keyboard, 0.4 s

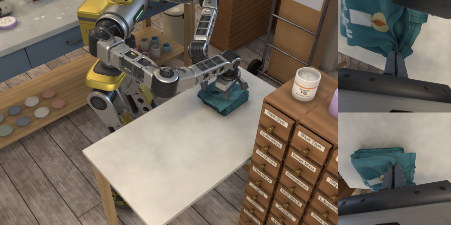R 212 1031 1162, 3 99 16, -64 15 -76, 3. L 127 1040 1229, 16 99 6, -64 14 -75, 3. Base. Camera 1139, -2 70 72, 100 2 0

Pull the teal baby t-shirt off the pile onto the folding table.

R> z2 L> d2 r11 w4 x3
